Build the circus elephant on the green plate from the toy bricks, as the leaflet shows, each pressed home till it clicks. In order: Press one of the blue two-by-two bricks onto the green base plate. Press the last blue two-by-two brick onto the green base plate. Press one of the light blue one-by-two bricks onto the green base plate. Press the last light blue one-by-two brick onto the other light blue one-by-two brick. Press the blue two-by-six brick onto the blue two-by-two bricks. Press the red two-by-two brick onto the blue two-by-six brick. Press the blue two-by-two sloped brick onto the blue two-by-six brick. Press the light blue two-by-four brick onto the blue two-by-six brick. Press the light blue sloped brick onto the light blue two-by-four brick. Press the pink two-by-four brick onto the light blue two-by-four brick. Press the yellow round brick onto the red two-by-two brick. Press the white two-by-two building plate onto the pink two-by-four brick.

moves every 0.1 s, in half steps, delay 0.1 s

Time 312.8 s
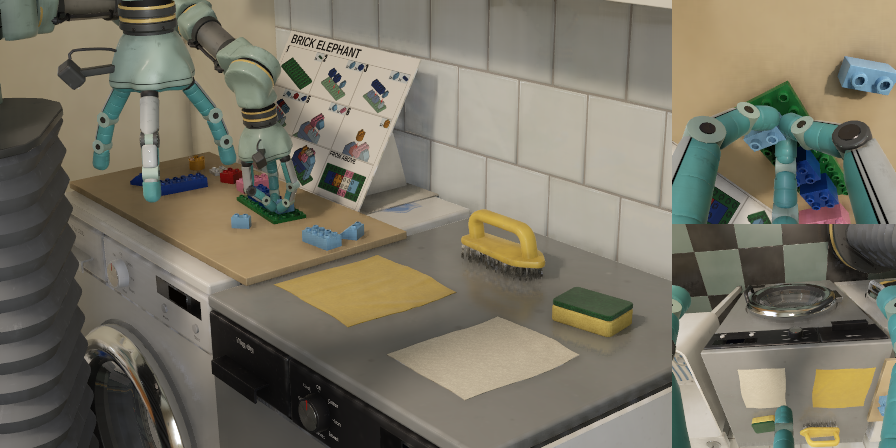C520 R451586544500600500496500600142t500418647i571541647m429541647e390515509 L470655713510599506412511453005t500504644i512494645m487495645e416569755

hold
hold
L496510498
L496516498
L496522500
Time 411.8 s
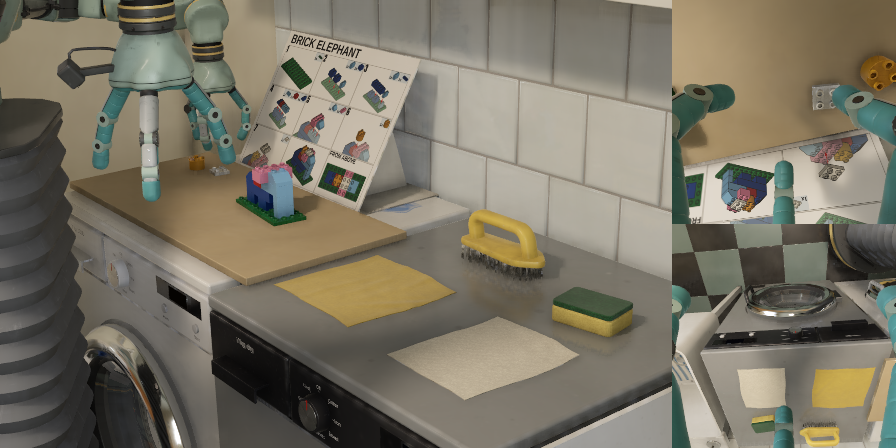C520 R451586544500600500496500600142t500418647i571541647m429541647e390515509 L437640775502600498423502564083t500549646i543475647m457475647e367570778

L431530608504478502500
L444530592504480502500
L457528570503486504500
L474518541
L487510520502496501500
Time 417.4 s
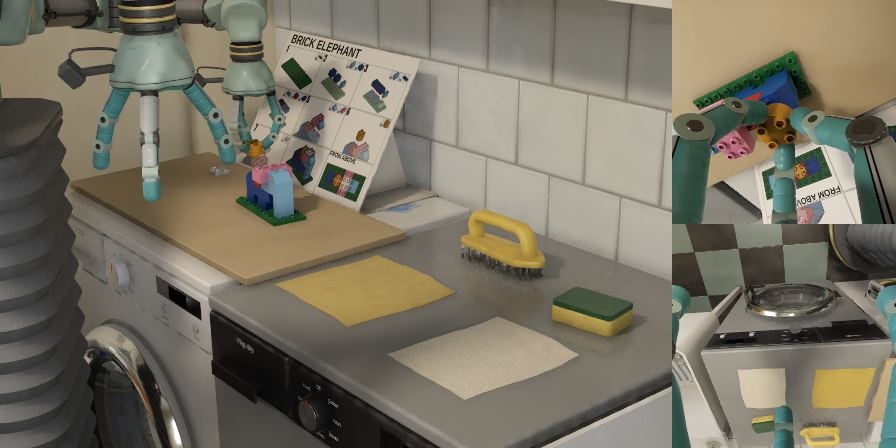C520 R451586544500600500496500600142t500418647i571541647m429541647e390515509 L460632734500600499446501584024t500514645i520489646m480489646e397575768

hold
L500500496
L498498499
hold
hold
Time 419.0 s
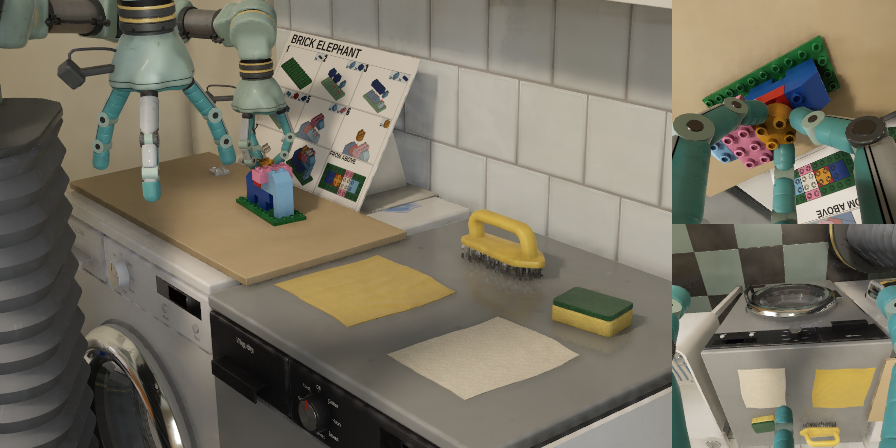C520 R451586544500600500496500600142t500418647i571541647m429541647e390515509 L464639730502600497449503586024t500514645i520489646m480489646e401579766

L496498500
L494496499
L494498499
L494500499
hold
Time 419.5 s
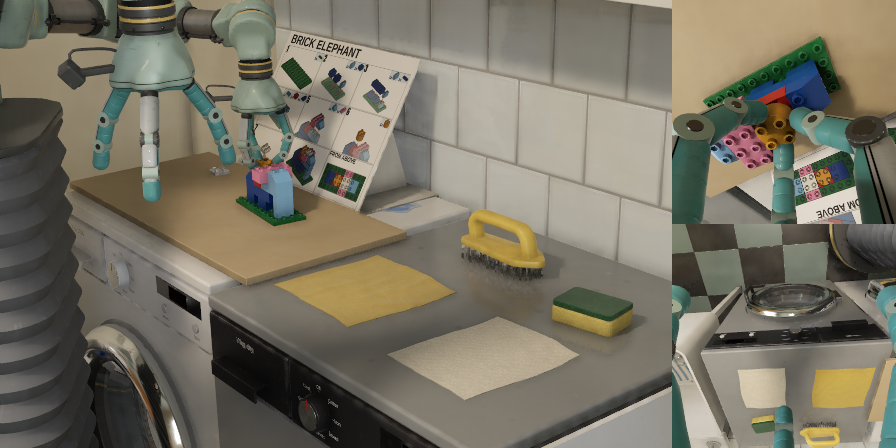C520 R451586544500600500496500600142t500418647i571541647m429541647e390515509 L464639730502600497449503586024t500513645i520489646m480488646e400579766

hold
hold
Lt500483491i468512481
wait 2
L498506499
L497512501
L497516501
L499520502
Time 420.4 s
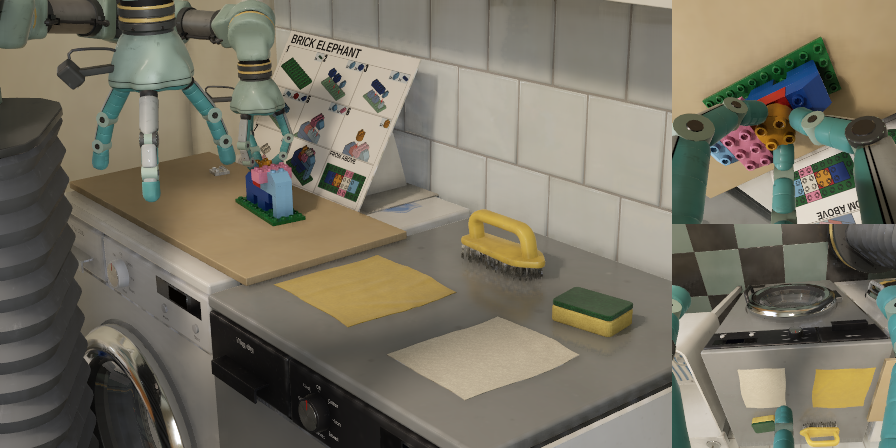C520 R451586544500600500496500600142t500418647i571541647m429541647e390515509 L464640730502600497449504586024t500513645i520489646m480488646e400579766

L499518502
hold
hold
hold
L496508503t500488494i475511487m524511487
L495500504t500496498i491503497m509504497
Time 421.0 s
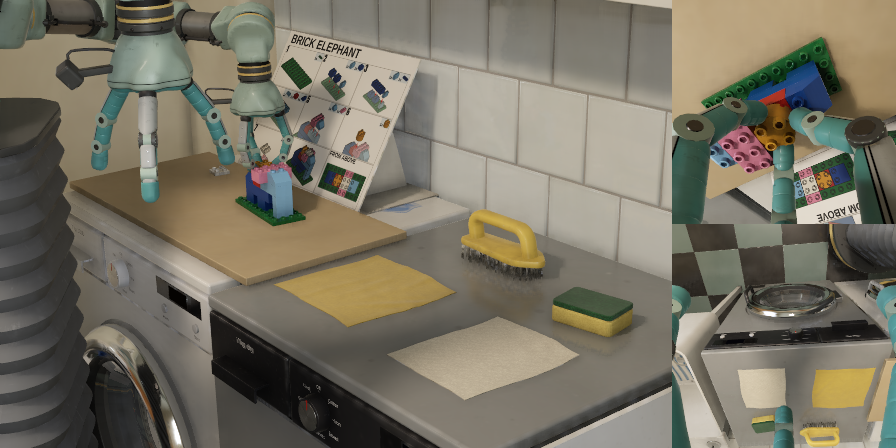C520 R451586544500600500496500600142t500418647i571541647m429541647e390515509 L464641730502600497449504586024t500513645i520488646m480488646e400580766

L493496505t500501500i500499500m499500500
L492494507t500502500i501499500m499499500e498486504
L493486505t500503500i502499500m498499500e498486504
L495476506t500504500i503499500m498498500
L492458512t500513501i507496500m493496500
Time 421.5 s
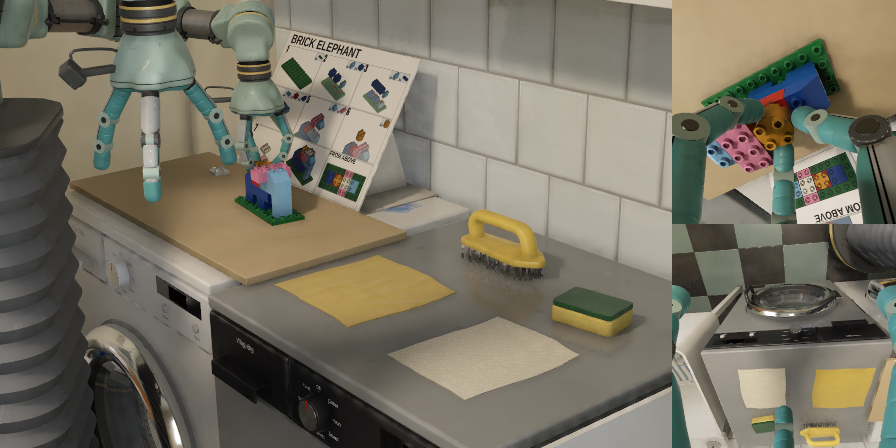C520 R451586544500600500496500600142t500418647i571541647m429541647e390515509 L463640731502600497449503586030t500516645i523487647m477487647e400579766

L487448525t500512501m494497500
L475456557502502501500t500509501i502499500m498499500
L461476590502504501500i498501500m501501500
L445502616
L439518624502506501500t500501500
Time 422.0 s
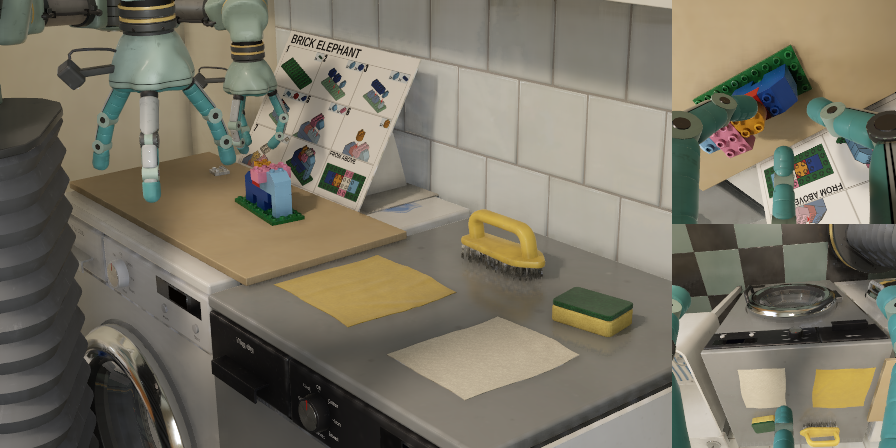C520 R451586544500600500496500600142t500418647i571541647m429541647e390515509 L459633740501600498450503586045t500529646i527484647m473484647e395574769

L438530625t500501500
L441536623504506502500
L443540619
L443542615504506502500
L444542613
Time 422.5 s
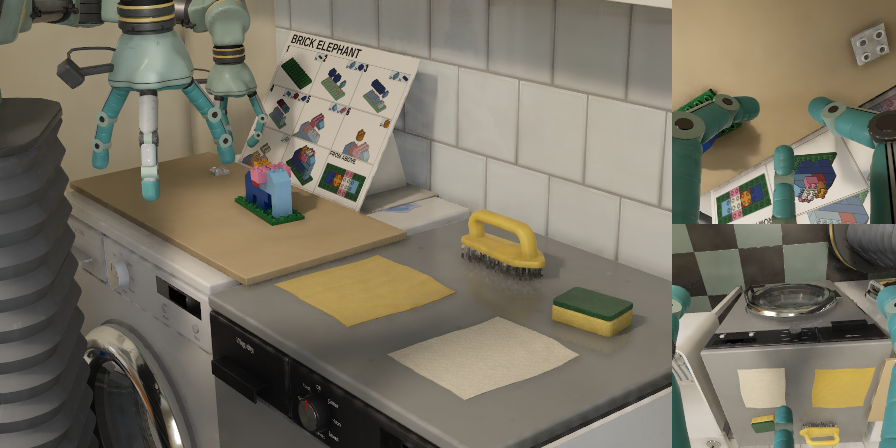C520 R451586544500600500496500600142t500418647i571541647m429541647e390515509 L448639765500600499453501588044t500530646i526485647m473485647e379573776

L444542609503506499500
L453540591
L464536569
L479524541
L488512519502500501500
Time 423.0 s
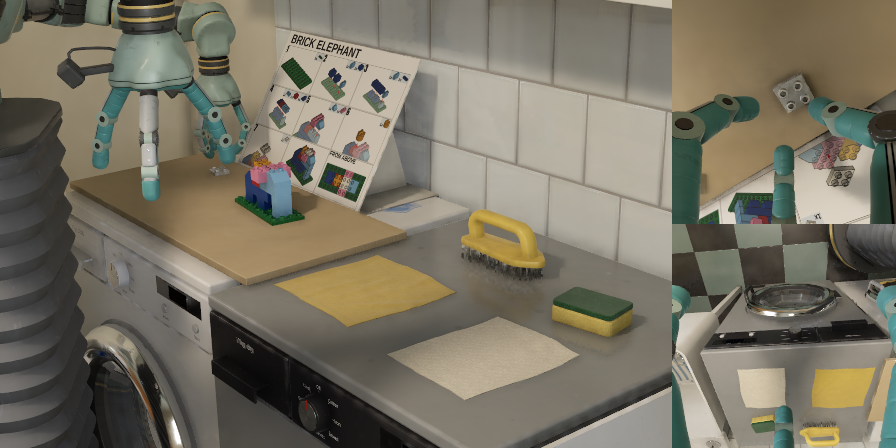C520 R451586544500600500496500600142t500418647i571541647m429541647e390515509 L439648784500600500455500589044t500530646i526485647m473485647e370572778

L495502504
hold
hold
hold
Lt500503501i503499501m498499501
Lt500515504i513492503m487493503
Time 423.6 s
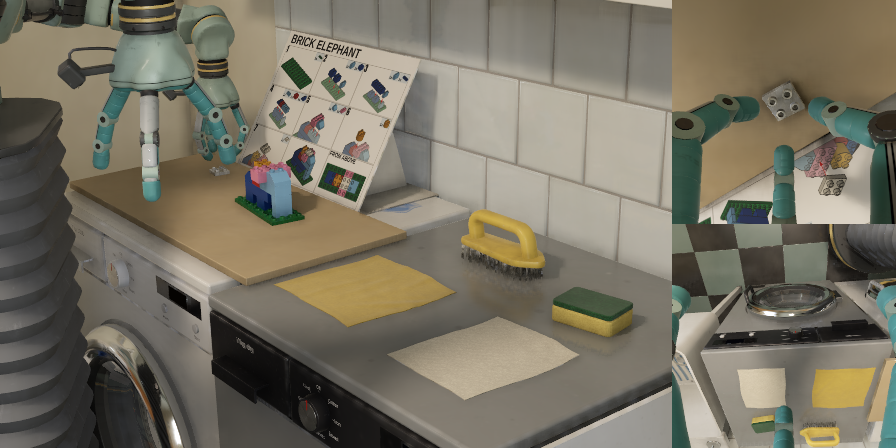C520 R451586544500600500496500600142t500418647i571541647m429541647e390515509 L438649785500600500455500589044t500530646i526485647m473485647e370572778

Lt500530505i529483504m472483504
Lt500543500i537478500m463479500
Lt500535496i532482496m468481496
Lt500521495m481489495
Lt500509497
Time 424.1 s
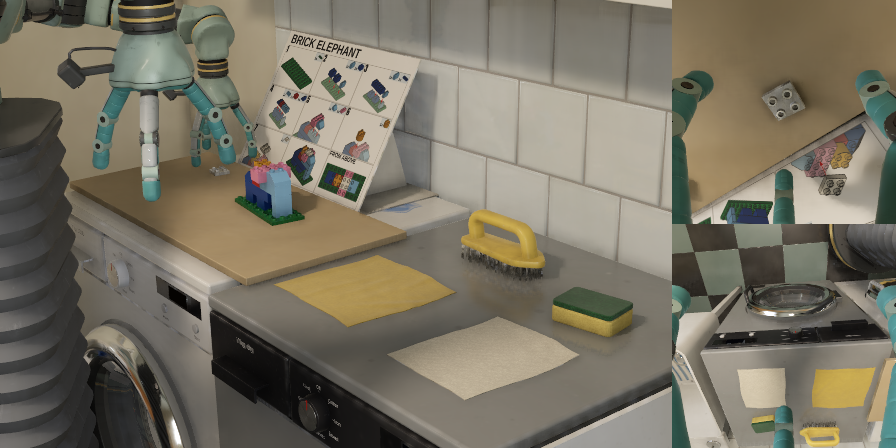C520 R451586544500600500496500600142t500418647i571541647m429541647e390515509 L438649785500600500455500589130t500574649i563464650m437464650e370572778

hold
hold
hold
L499502497t500490500i495503500m506503500
L499506497t500487500i490506500m510506500
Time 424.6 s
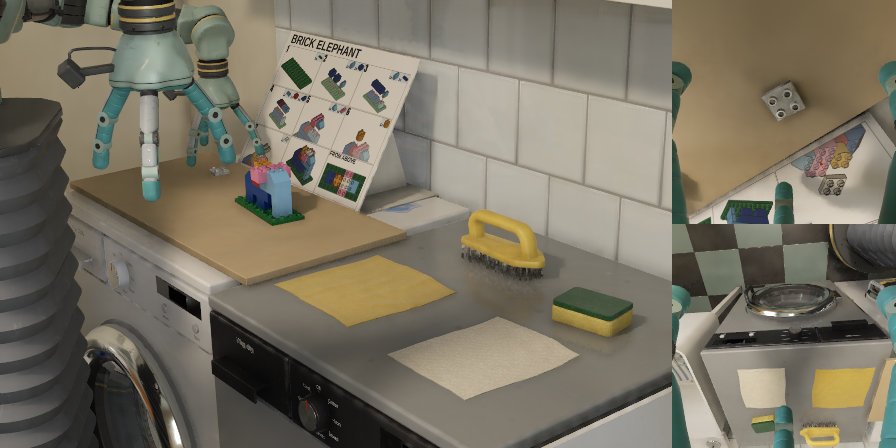C520 R451586544500600500496500600142t500418647i571541647m429541647e390515509 L438649785500600500455500589142t500583646i571459647m429459647e370572778

L499510497t500488500i490505500m510506500
L499510497t500492500i491505500m509505500
L499512497t500494500i491505500m509505500
L499512497t500495500i491505500m510506500
L496512498t500495500i491505500m509505500
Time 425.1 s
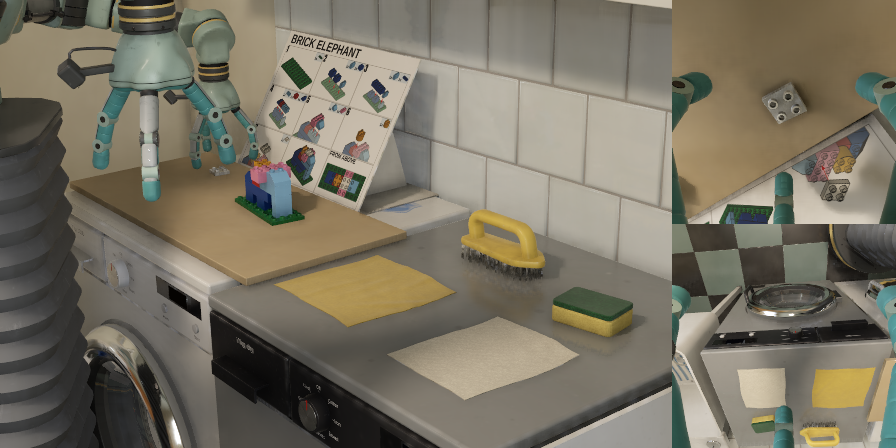C520 R451586544500600500496500600142t500418647i571541647m429541647e390515509 L438651785500600500455500589115t500566647i556467647m444467647e370573778

L496510498t500494500i491505500m510506500
L496510498t500493500i491505500m510506500
L496510498t500492500i491506500m510506500
L496510498t500492499i490506496m510506494
L496512498t500492500i490506492m510506490
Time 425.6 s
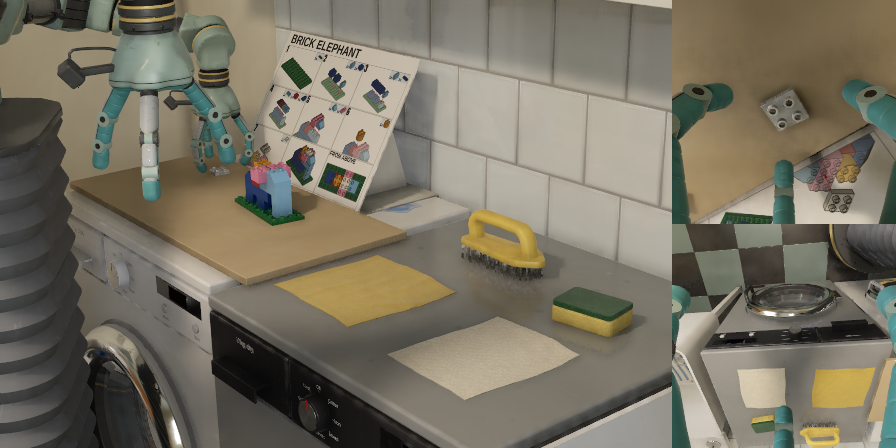C520 R451586544500600500496500600142t500418647i571541647m429541647e390515509 L438654785500600500455500589086t500556647i543475647m459476647e371574778

L496520498t500492500i490506488m510506487
L496530498t500488495i495502494m504502494
L498532499t500488491i496502494m503502495
L499526497t500489489i497502496
L499516497t500492494i497502498m503502498
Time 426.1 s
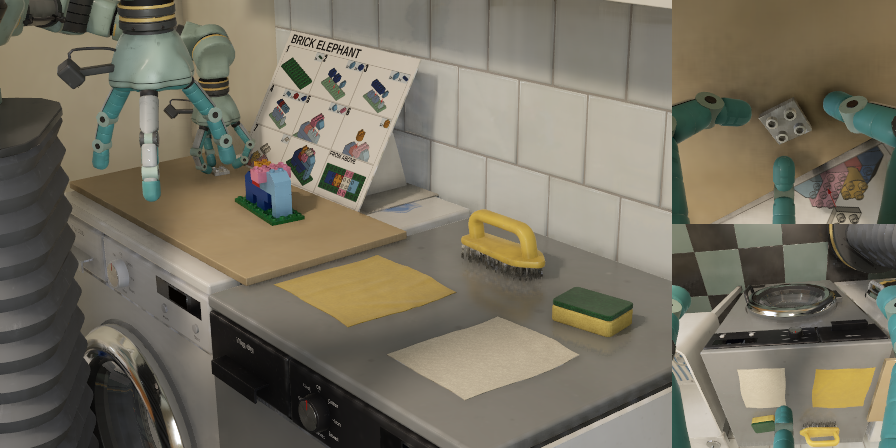C520 R451586544500600500496500600142t500418647i571541647m429541647e390515509 L438659785500600500455500589055t500539642i530483636m471483634e372576777

L497510496t500492500i491505496m509505496
L496506498t500490499i484509491m515509492
Lt500488496i484509490m515509491
Lt500504497i507496502m493495503
Lt500508498i512493506m488492506
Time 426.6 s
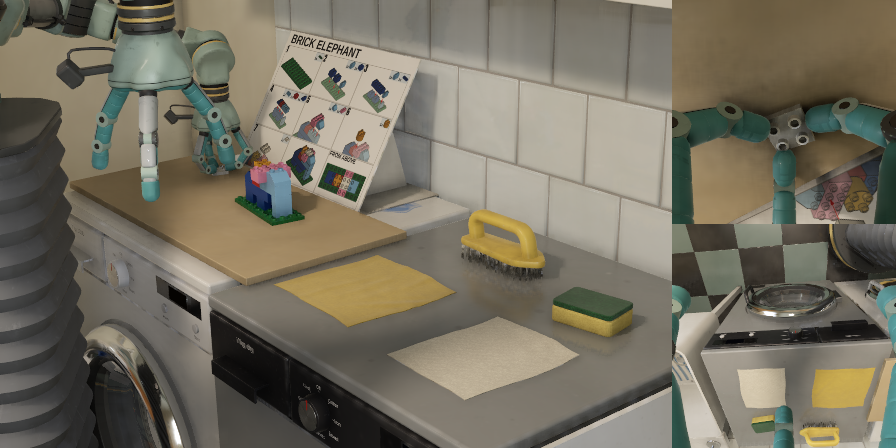C520 R451586544500600500496500600142t500418647i571541647m429541647e390515509 L438661785500600501455499589027t500525634i517491628m483491627e372577777

Lt500509498i514492506m486491506
Lt500503500i512493506
Lt500499500i511493506m498499501
Lt500498501i503497503m500500502
L498490499t500500502i503498504
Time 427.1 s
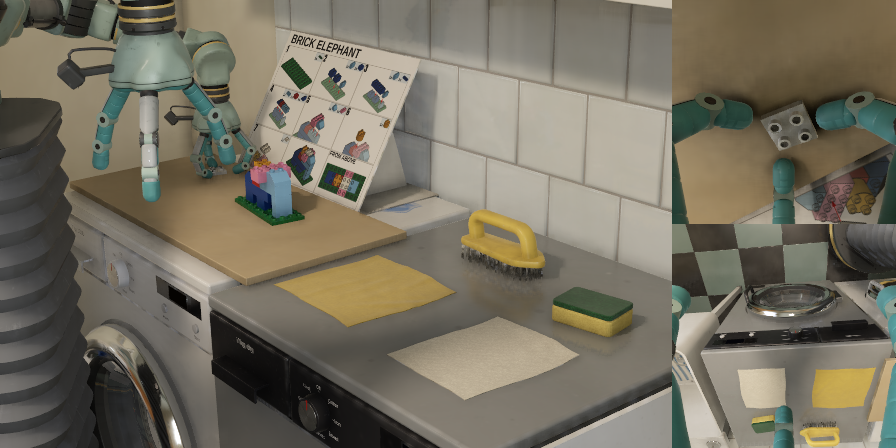C520 R451586544500600500496500600142t500418647i571541647m429541647e390515509 L438661785500600500455500589051t500533632i529483633m471483633e372577777

L499478497m499500503
L499458497
L499436497t500501501i501499501m500500501
L499436497i498501498m501501499
L497456496
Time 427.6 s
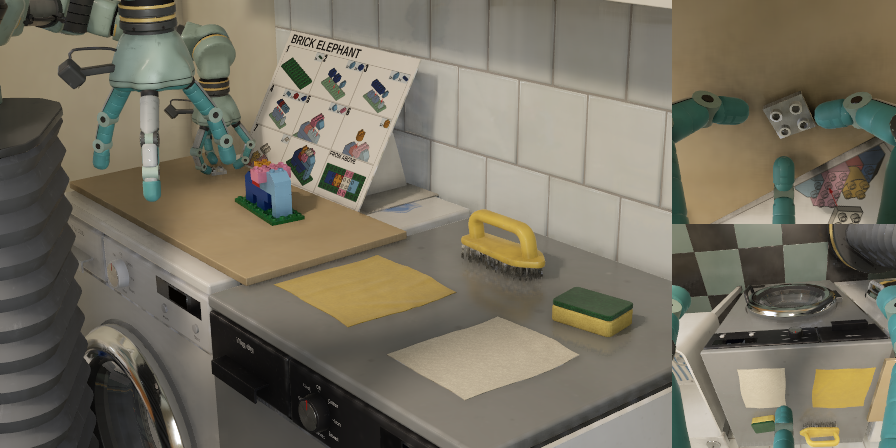C520 R451586544500600500496500600142t500418647i571541647m429541647e390515509 L438657785500600500455500589054t500533635i532482637m470483636e371575777

hold
hold
hold
L497494501i499501499m500500499
L495486502500506500500t500498499i498501500m501500500
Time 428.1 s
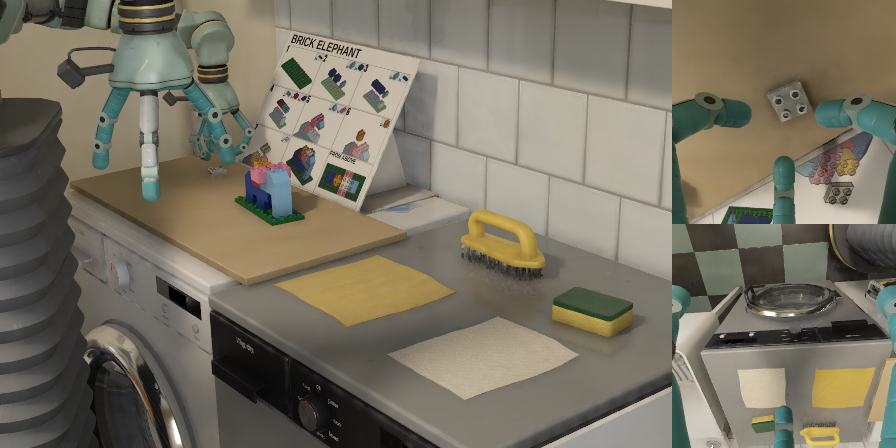C520 R451586544500600500496500600142t500418647i571541647m429541647e390515509 L438652784500600500455500589052t500534635i530483635m471483635e370573778

L494480504500512500500t500495499i493504498m506503498
L491480504500516500500t500498499i499501500m501500500
L491488504500516500500t500498499i495503498m504503498
Lt500501499i502499499m498499499
Lt500501499
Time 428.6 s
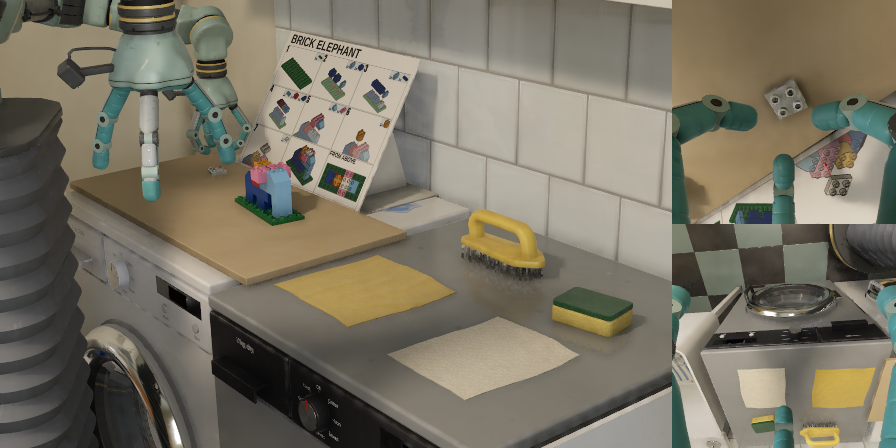C520 R451586544500600500496500600142t500418647i571541647m429541647e390515509 L437649785500600500461500592044t500531634i526485633m474485634e369572778

hold
Li501499500
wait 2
L497524501
L499548502
L499562502500502500500
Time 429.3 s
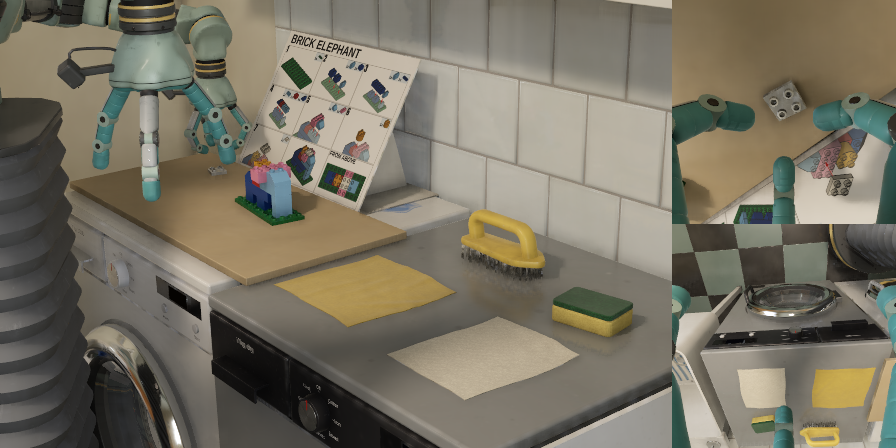C520 R451586544500600500496500600142t500418647i571541647m429541647e390515509 L437650786500600500464500593047t500532633i527484633m472484633e369572778

L501556498
L499540497
L497528496
L497516496
L496508498
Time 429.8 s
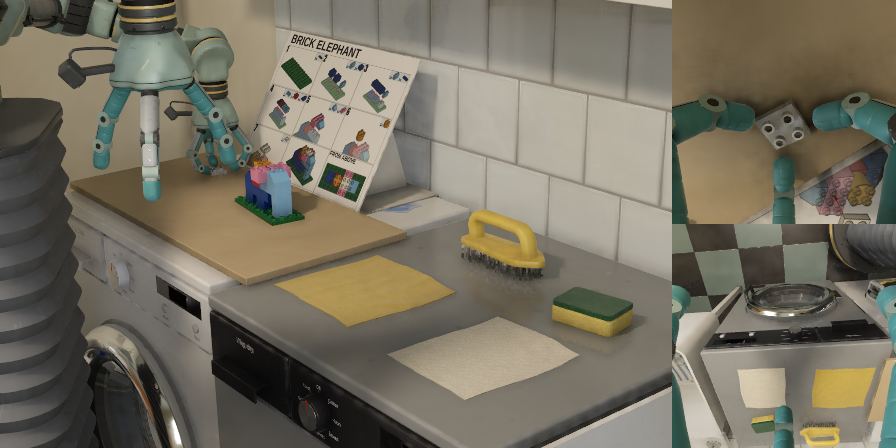C520 R451586544500600500496500600142t500418647i571541647m429541647e390515509 L437660786500600500464500593047t500532633i527484633m472484633e371576777

hold
hold
Lt500497500i497502500m504502500
Lt500496500i496503500
Lm504502500
Lt500494500i496502500m504502500
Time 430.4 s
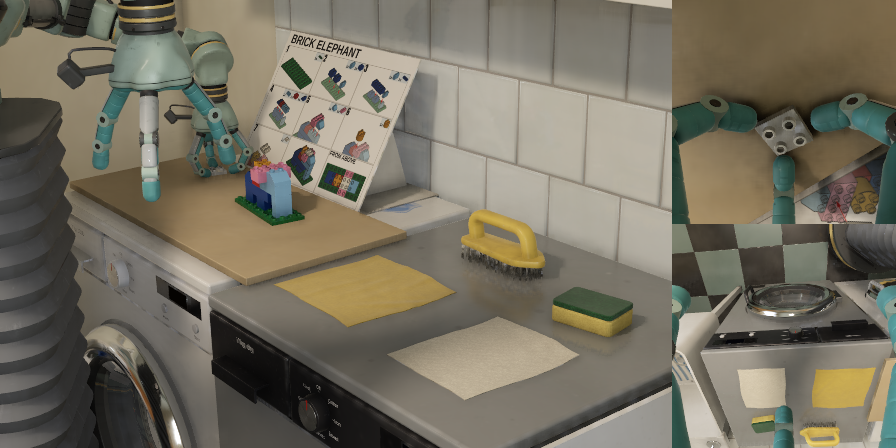C520 R451586544500600500496500600142t500418647i571541647m429541647e390515509 L437662786500600500464500593042t500529633i525485632m475485632e372577777

Lt500494500i496502500m504502500
Li496502500m504502500
Lt500497500i501500500m499500500
Lt500501499i497501499m502501499
Lt500499498i494503497m505503497
Lt500497498i492504496m508505496
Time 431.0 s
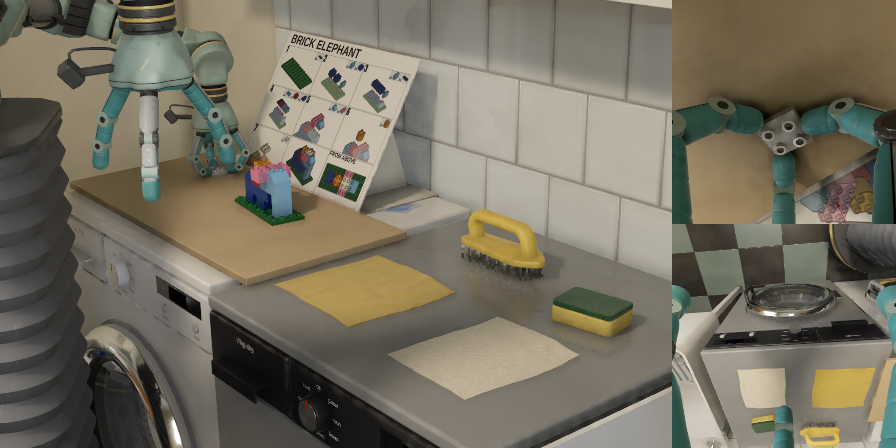C520 R451586544500600500496500600142t500418647i571541647m429541647e390515509 L437662786500600500464500593034t500523632i522488632m477487632e372577777

Lt500497498m508504496
L498492499
L496484498m508502496
L501466489t500498499
L511446474501498498500
L523432447500496500500i492502496
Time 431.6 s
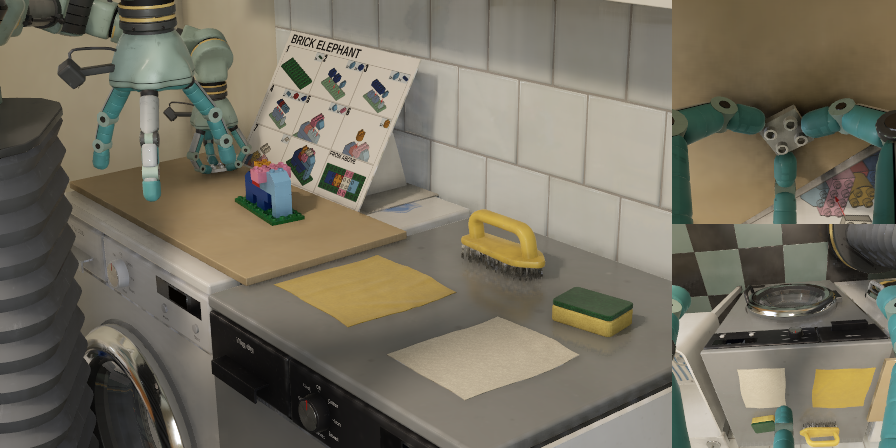C520 R451586544500600500496500600142t500418647i571541647m429541647e390515509 L437659785500600500464500593032t500523631i522489632m478488632e371576777

L537428420e524484497
L544432397500494500500
L550438384500494500500
L555444380500492500500
L557450376i491502496m508501497
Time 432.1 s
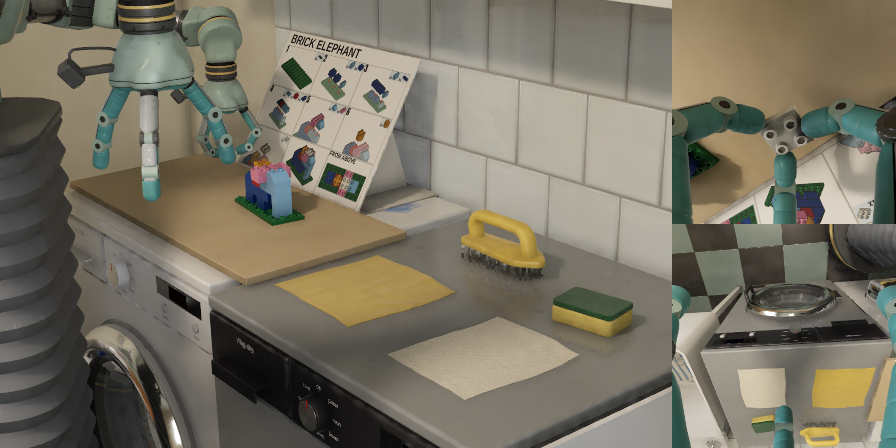C520 R451586544500600500496500600142t500418647i571541647m429541647e390515509 L445647768500600501461499592032t500523631i522489632m478488632e375573777

L560454374499494502500
L561458372499494502500
L563460373499492502500t500499500
L563460373500492500500m509501496
L562464375500492500500
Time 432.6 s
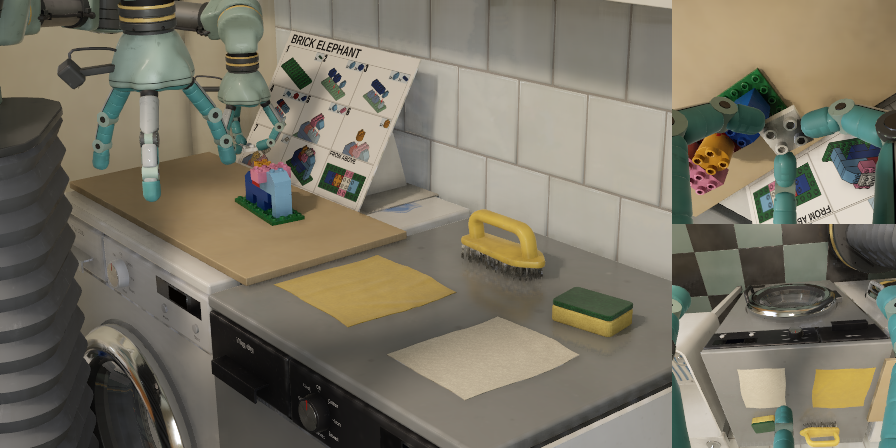C520 R451586544500600500496500600142t500418647i571541647m429541647e390515509 L457638744499600500457499590032t500522631i522489632m478488632e390575771

L559470377
L548484394500494500500
L536498422i491502495
L520508452
hold
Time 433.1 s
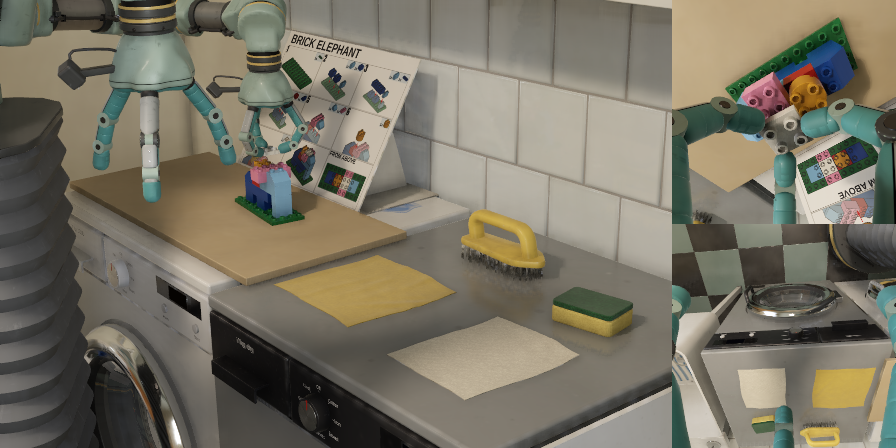C520 R451586544500600500496500600142t500418647i571541647m429541647e390515509 L468635722499600501453499588032t500522631i522489632m478488632e408576761

hold
L498500499498500499500
Lm510501496
hold
L497498501502500501500
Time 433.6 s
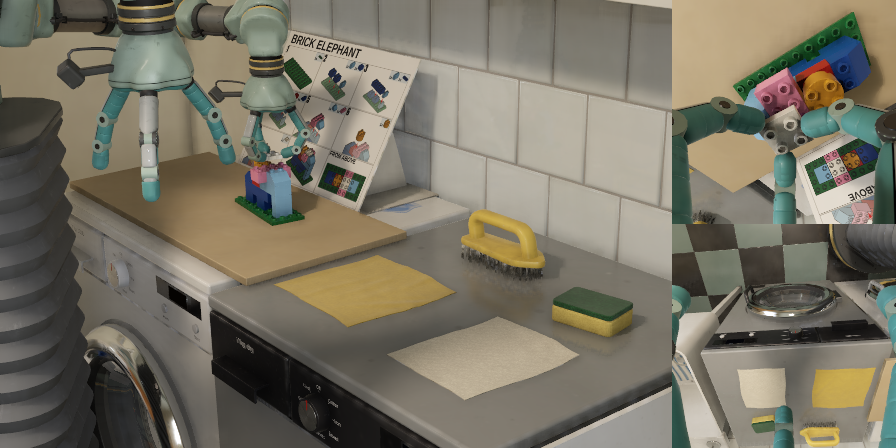C520 R451586544500600500496500600142t500418647i571541647m429541647e390515509 L469636721499600500453500588032t500522631i522489632m478488632e410578760

L495500504508498502500
L495504506514496503500i490501495
L495510506514496503500t500500501
L495514504
L496518503504498502500t500498498i493503496m508503496
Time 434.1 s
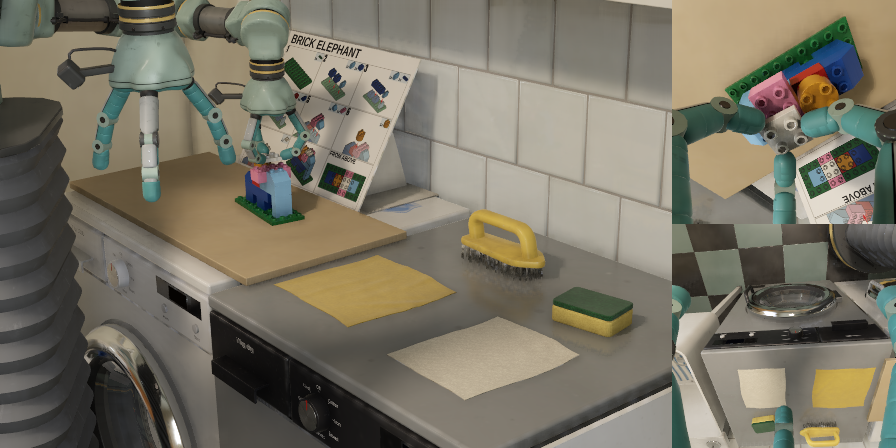C520 R451586544500600500496500600142t500418647i571541647m429541647e390515509 L468637722498600506451493587032t500522632i522489632m478488632e411577759

L497518501
L497514501
Lt500498499
Li492502497
hold
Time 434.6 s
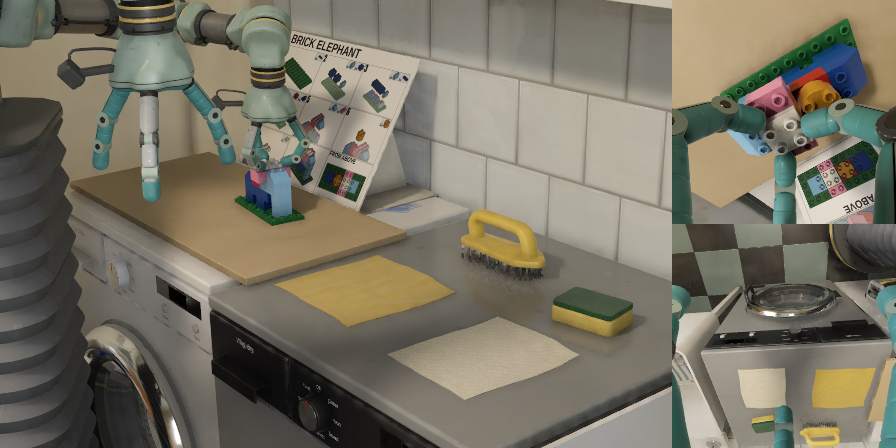C520 R451586544500600500496500600142t500418647i571541647m429541647e390515509 L468640722497600507451492587032t500522631i522490632m478488632e411579758

hold
Lt500499500i496501499m504502499
Lt500500499i500500499m501500500
Lt500502500i501499500m499499500
Lt500503500i503498500m497498500
Lt500504500i503498500m496498500
Lt500503500
Li503498501
Lm498499501
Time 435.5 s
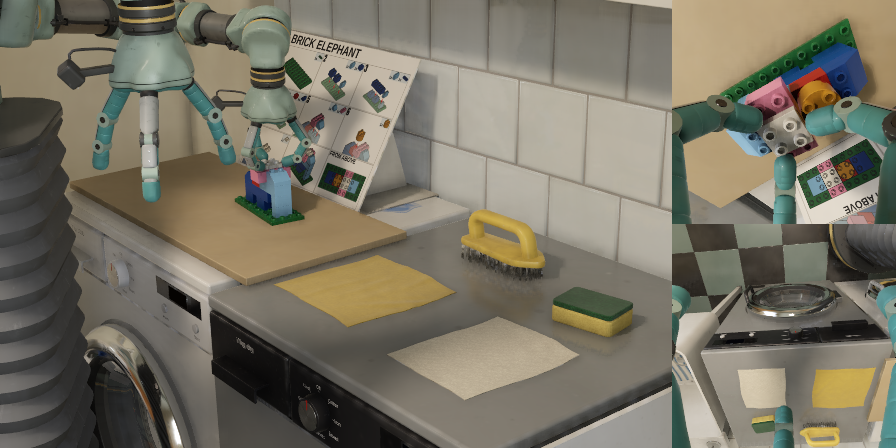C520 R451586544500600500496500600142t500418647i571541647m429541647e390515509 L468640722497600507451492587039t500527631i525488631m475487631e411579758

L497496501
L497492501i502499501m498498501
L496486500
L496476500
L496472500496500498500t500501501i499499500m501500500
L498470499489500495500t500502501
L498478499486500493500t500502501
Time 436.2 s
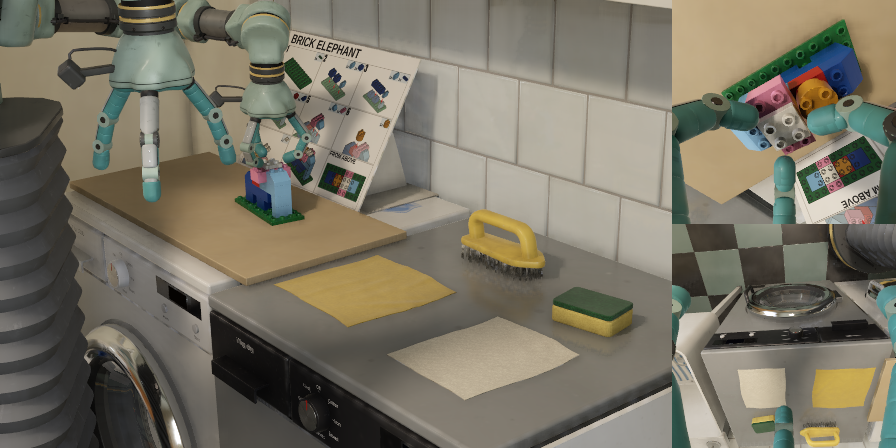C520 R451586544500600500496500600142t500418647i571541647m429541647e390515509 L468637722497600507451493587042t500527631i527487632m473485632e411577759

L498486499t500501501
hold
L498496499i500499501
hold
hold
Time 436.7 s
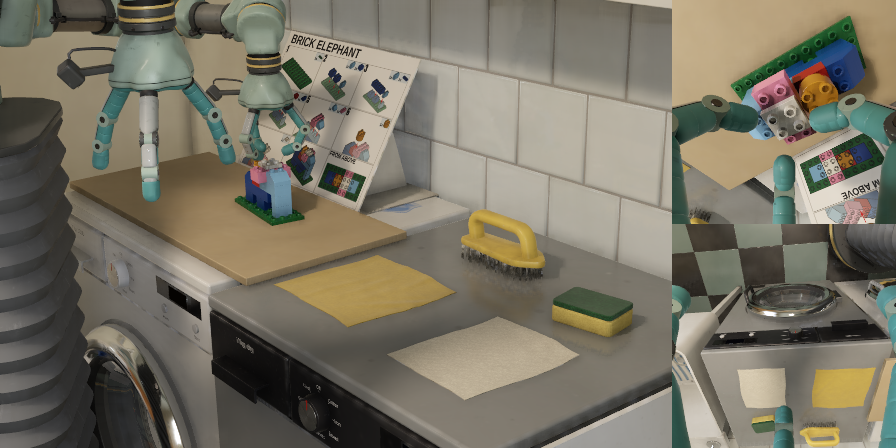C520 R451586544500600500496500600142t500418647i571541647m429541647e390515509 L468635722500600500451500587043t500529633i526485633m474485632e409577760

Lt500491500i493504500m507504500
Lt500488500i489506500m510505501
Lt500489500i489506500m510505501
Lt500501499i498501498m502501499
Lt500499498i496503496m504503496
Lt500499500i498501500m503502500
